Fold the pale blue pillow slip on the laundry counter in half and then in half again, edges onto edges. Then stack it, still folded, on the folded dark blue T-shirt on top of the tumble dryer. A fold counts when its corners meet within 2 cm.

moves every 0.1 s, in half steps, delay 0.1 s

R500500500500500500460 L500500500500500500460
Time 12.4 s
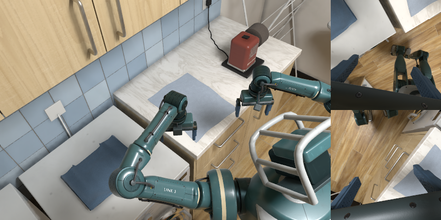C549 R572735442500600499400500498110e642700426 L495727408501600501600499502110e458682344

R501508512503520505460e514488495 L500500500500500500460
R502522530509550513460e532486493 L500500500500500500460
R503530544514570520460 L500500500500500500460
R503532547515576521460 L500500500500500500460
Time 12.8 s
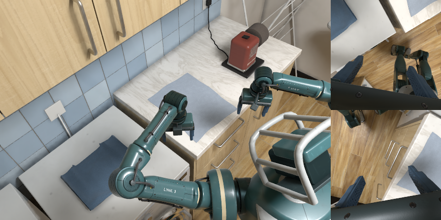C549 R572738447493600507405491528082e647699425 L495727408501600501600499502082e458682344

R501534548515578521460 L500500500500500500460
R502534549514580524460e524524503 L500500500500500500460
R502536549511580526460 L500500500500500500460
R502538549507578532466 L500500500500500500465
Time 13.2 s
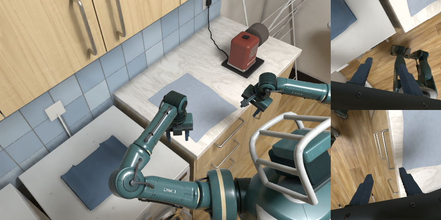C549 R573745457485597521433475570050e651702425 L495727408501600501600499502051e458682344

R502542549504576534500
R501544548500574536500 L500500500
R501546548497572541500
R501548548496570547500
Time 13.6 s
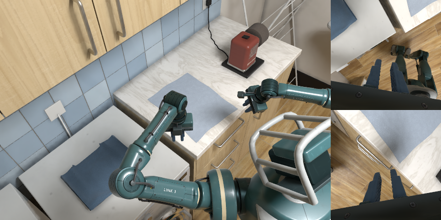C549 R573755468476591535496463593021e657711426 L495727408501600501600499502020e458682344

R503550547492568549500
R503552547492566552500
R501552548491564554500
R502550545493562553500
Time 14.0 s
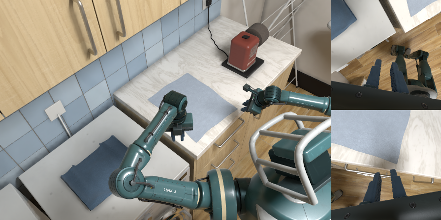C549 R574767479463581545552478583021e663724425 L495727408501600501600499502020e458682344

R503544539493554546500
R503536532494544538500
R500522522495528525500
R500510507498514511500
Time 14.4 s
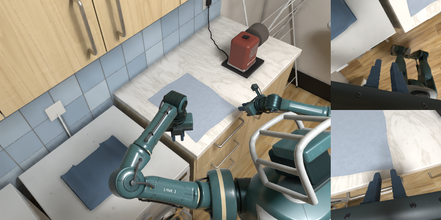C549 R574774485458573554578498563021e665733424 L495727408501600501600499502020e458682344

hold
R500500500
hold
hold
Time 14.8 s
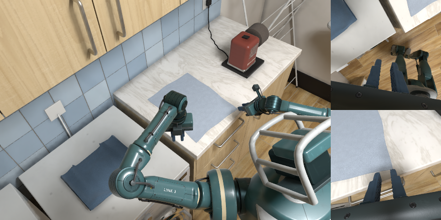C549 R575775486458572555580500560021e665735424 L495727408501600501600499502020e458682344

hold
L496502501
L489504502502498496500
L482508505503496493500
L475514505503496491500e483530490
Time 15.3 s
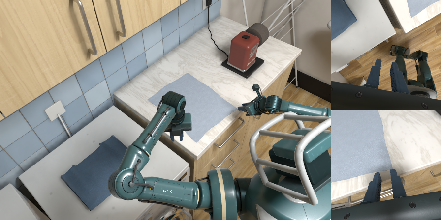C549 R575775486458572555580500560021e665735424 L494727409502600502600498503020e457683344

L471518508504498488500e482536488
L468524510504498485500e476550490
L467534513503498483500
L470542516503500483500
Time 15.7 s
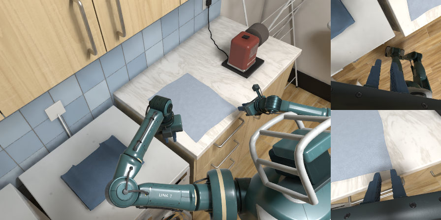C549 R575775486458572555580500560021e665735424 L488732411512599505599487505020e453692341

L475548520503502483500e477570506
L483554524503506483500e480576516
L493562529500510483500e482580530
L505568535499514484500e485582542
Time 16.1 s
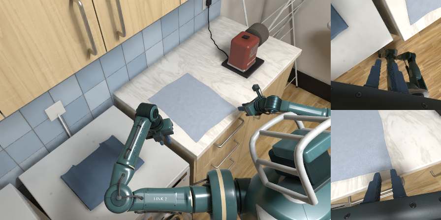C549 R574775486458572555580500560021e665735424 L483742416526596506597474501020e448707343

L518570541500520486500
Re501502502 L531570545500524490500e499574562
L543566548498526494500e504566573
L555560552501530497500e512550581
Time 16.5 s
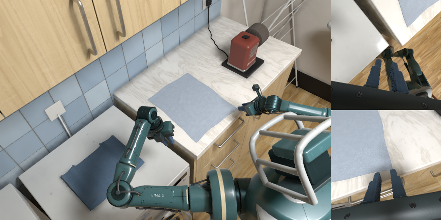C549 R574775486458572555580500560021e665735424 L489758426536593500592465484020e446727358

L562556552499534503500e519542584
L564548548502536506500e526526591
Re501494502 L565542545502538511500e531514588
L562534545503538515500e534502586
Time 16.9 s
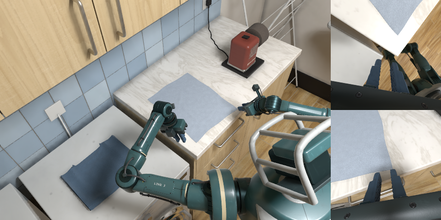C549 R574775486458572555580500560021e665735424 L503768437530595491586469460020e452734377

L557526541504536519500e538494580
L551520535505534521500e538484573
L544514533506532520500e537476564
L534508532506526520500e535474554
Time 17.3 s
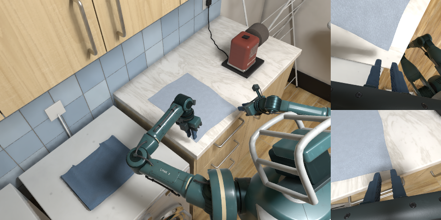C549 R574775486458572555580500560021e665734424 L513773444515598488578481440020e458732390

L526504528506524520500e537476550
L520504522506522520500e533478541
L515502519505516518500e526478531
L510500515505512514500e521480524
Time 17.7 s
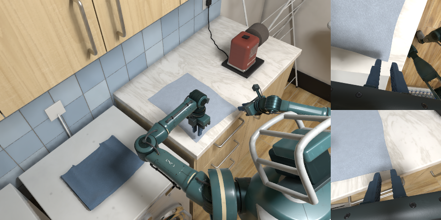C549 R574775486458572555580500560021e665734424 L518774450498600491568495427020e465727400

L505498511503508508500e513486515
L502498506501504504500
hold
hold
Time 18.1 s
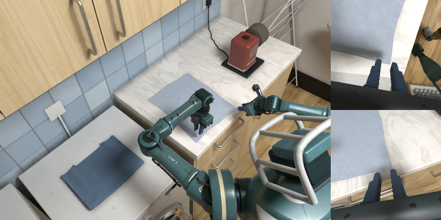C549 R574775486458572555580500560021e665734424 L519773451492599493565500424020e469724404

hold
R488514518 L493518490
R478528535 L485538481
R472538541 L480550478
R476536539 L482548481
